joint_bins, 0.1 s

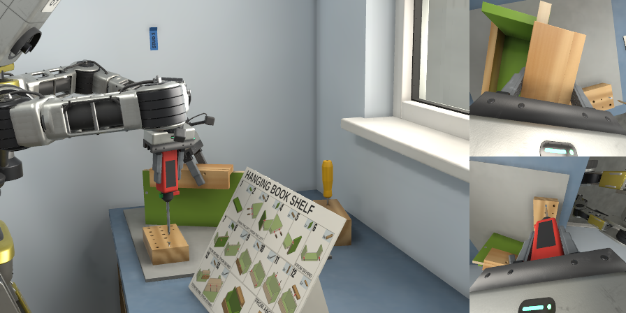R joints 98 39 -95 110 101 -79 -29, 397 -93 226, -3 18 -98, -99 -16 1, 42. L joints 96 31 -110 87 -93 50 23, 565 96 160, 34 -24 -91, -58 -81 0, 76. Torso joints 433. Base. Camera -93 -1554 613, 41 89 -22, 91 -42 -3

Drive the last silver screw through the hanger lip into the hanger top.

128 128 128 128 128 128 128 74 128 128 128 128 128 128 128 82 128 128 128 128
